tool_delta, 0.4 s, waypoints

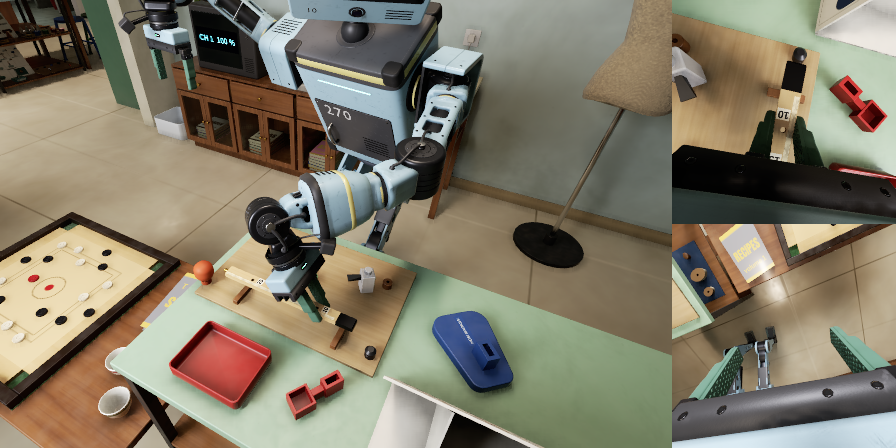R -399 324 965, 0 100 0, -82 0 57, 110. L -7 570 434, 45 87 -22, -44 0 -90, 23. Base. Camera 638, 3 63 77, 100 -4 0

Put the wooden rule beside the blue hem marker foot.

R500500500 L586492518499450481477
